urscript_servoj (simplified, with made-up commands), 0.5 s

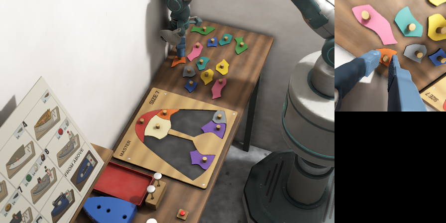R joints 3 44 97 4 40 -32, 604 -21 46, -2 5 -100, -43 90 6, 22. Torso joints 173. Camera 76 1197 1336, 28 -56 -78, -92 -39 -5
servoj([0.0581, 0.7702, 1.6925, 0.0763, 0.7016, -0.5636])
rq_move(193)
set_torso([0.173])

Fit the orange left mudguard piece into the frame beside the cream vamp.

servoj([0.0567, 0.7896, 1.6899, 0.0733, 0.6827, -0.5634])
